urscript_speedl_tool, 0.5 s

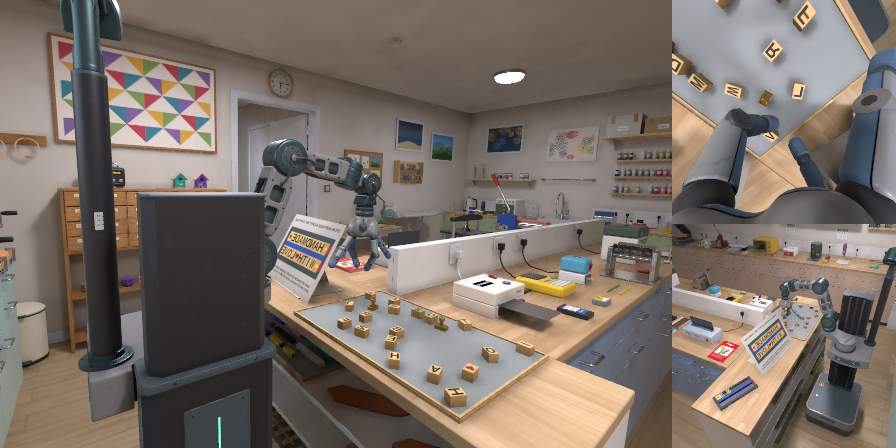R 92 266 1060, -1 100 0, -62 -1 78, 26, tips 0 -22 158, 124 0 138, 0 22 157, -124 0 138. Base. Camera 417, 0 13 99, 100 -3 0

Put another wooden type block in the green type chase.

speedl(in_tool([-0.189, -0.094, 0.090, 0.00, 0.00, -0.07]), a=5)
rq_move(214)
set_thumb([0.000, 0.000, 0.000])
set_index([0.000, 0.000, 0.000])
set_middle([0.000, 0.000, 0.000])
set_ring([0.000, 0.000, 0.000])
set_base([0.000, 0.000, 0.000])
